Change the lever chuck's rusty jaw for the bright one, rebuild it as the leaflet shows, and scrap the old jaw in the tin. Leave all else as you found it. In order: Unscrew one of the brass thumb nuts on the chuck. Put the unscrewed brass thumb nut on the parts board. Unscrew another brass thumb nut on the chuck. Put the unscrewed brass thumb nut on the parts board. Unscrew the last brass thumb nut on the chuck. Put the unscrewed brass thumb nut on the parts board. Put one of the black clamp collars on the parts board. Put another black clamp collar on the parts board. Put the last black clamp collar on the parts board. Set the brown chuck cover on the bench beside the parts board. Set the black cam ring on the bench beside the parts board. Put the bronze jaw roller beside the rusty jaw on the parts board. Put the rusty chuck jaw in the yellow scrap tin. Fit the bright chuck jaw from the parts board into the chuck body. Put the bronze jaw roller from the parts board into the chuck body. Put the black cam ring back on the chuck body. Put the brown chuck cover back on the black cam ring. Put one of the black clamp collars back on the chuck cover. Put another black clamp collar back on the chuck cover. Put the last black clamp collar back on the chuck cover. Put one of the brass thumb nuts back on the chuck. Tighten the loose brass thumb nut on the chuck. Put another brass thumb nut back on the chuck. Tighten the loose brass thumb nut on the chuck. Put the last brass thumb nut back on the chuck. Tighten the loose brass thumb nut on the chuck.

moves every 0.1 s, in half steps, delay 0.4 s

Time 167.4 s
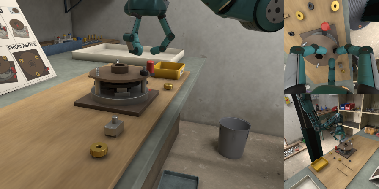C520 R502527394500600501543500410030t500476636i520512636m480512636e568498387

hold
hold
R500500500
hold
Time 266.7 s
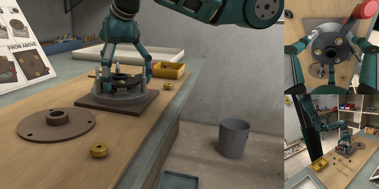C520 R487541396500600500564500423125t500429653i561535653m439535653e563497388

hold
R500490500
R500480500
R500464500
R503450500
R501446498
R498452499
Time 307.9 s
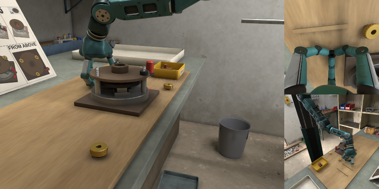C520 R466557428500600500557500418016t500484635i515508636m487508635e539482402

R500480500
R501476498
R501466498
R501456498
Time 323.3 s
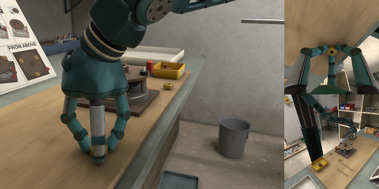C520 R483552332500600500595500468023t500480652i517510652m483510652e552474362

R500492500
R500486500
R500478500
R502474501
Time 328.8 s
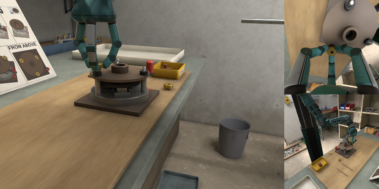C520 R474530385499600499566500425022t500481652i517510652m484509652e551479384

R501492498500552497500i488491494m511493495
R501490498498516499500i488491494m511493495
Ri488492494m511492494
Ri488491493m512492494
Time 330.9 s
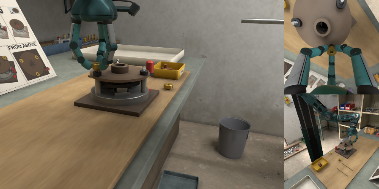C520 R474529385500600500484500401024t500479653i518510653m483510653e537468380

R502502501500404500500t500496500i504502499m496502500
R502502501500402503500t500498500i503502500
R502502501500402503500
R502502501500402500500
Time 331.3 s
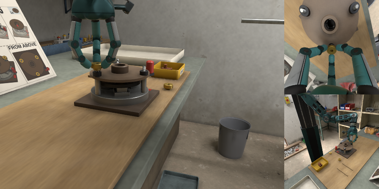C520 R474528385501600500536499407030t500476652i520512653m480512652e545475382

R500502500500404500500
R496502499499412502500
R484502491499444502500
R474500485500488500500
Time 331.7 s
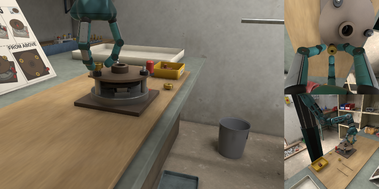C520 R474529385500600500583500444036t500474652i523513653m478513653e554481386

R479500492500546500500
R489500502500592500500i496498499
R496502505500616500500i493496498
R498502503500620500500i492495498
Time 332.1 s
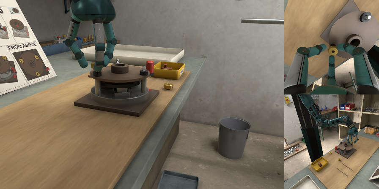C520 R472529384500600500600500491037t500474652i525514653m478513653e554481388

R497500500502620501500i491495497
R493500502502620501500i490494497
R491500506502620501500i489493497
R494498508502602501500i488493496
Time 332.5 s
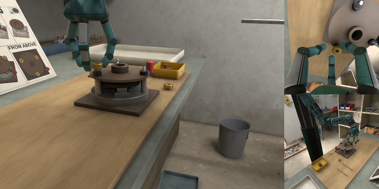C520 R471529385501600500576499435040t500474652i529516654m478513653e547476384

R512498501503534500500i488493496
R526498495503460500500i488493496
R525498497502408501500i489494496
R514496505502384501500
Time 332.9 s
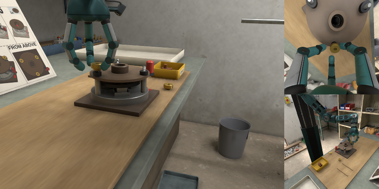C520 R471529386500600499505499400039t500474652i527516654m478513653e535466381

R504498508502374501500i497498499
R498500506502374501500i499499500
R496502505499376502500i499500500
R494500501499384502500i501500500
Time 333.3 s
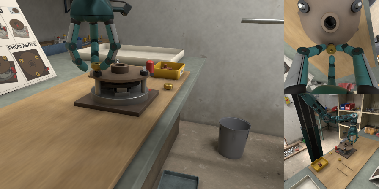C520 R474529384500600499536499407031t500474652i517510651m478513653e547476382

R483498492500422503500i501501500
R472498484500472503500i501501500
R477500487500536500500
R488502496498584499500i496498499
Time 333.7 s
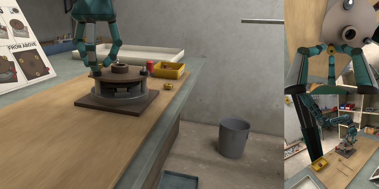C520 R474529385501600500595499468032t500474652i518511651m478513653e556482388

R494502501500612500500
R499502502500620500500i492495498
R497502500502620501500i490494497
R494502501502620501500i489494497
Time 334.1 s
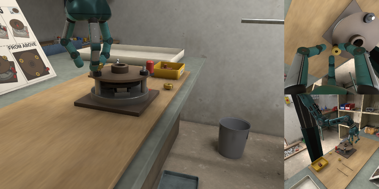C520 R471529384500600500596500474039t500474652i527516653m478513653e551479386

R492500504502622501500i488493497
R491500508502614501500i488493496
R505500506503550500500i488493496
R526500499503472500500
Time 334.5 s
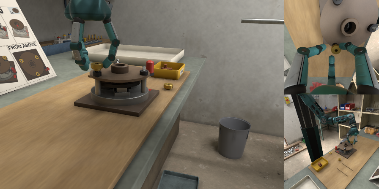C520 R471529386501600499548499412039t500474652i528516654m478513653e542472382

R528502499502414501500i489493496
R515498506502388501500
R503498510502376501500
R498500506502374501500i498499499
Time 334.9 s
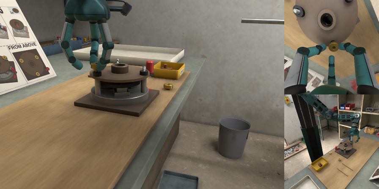C520 R471530385500600499498499400036t500474652i523513653m478513653e538469381

R498502503502376501500i499499499
R496500502500380503500i500500499
R486500495500414503500i501500500
R474500485
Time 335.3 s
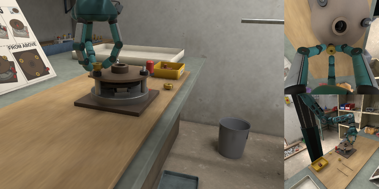C520 R474529385501600499570499428031t500474652i517510651m478513653e552479385

R475500486500522500500i500500501
R486500495497576500500i497498499
R494502501497608500500i494496498
R500504500500618500500i492495498
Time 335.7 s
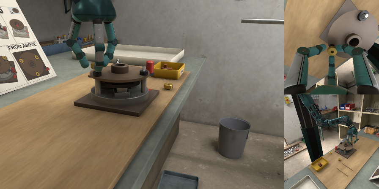C520 R473529385500600501599500490035t500474652i522512652m478513653e554481388

R498502499500620500500i490495497
R496500499502622501500i489494497
R490500503502622501500i489493497
R488500509503618500500i488493497
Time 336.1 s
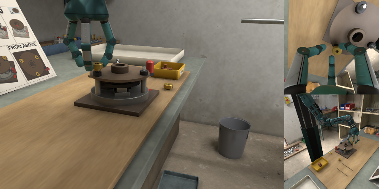C520 R471529386501600499575499434039t500474652i528516653m478513653e548477384

R500500507503562500500i488493496
R520498500503484500500i488493496
R531498496502426501500
R522498504502402501500i491495496
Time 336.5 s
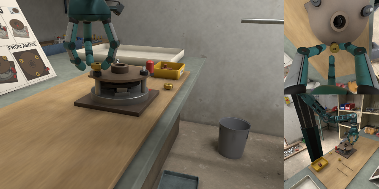C520 R471529385500600499513499401038t500474652i526515653m478513653e535467380

R508498509502394501500
R501500508502390501500i497498499
R496502505502390501500i499499500
R495502504502390501500i500500501
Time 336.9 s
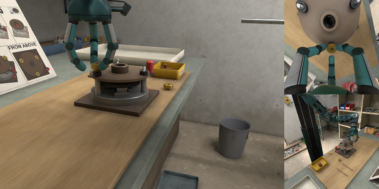C520 R474529384500600499528499404032t500474652i518510651m478513653e545475382

R496502505499402502500i501500500
R498500503499432502500
R500500500499462502500i500500499
Ri502501500
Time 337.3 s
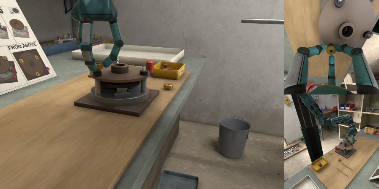C520 R474529385501600500587500450032t500474652i518511651m478513653e554481386

R501502498500496500500
Ri503502501
hold
R495500496i502501501
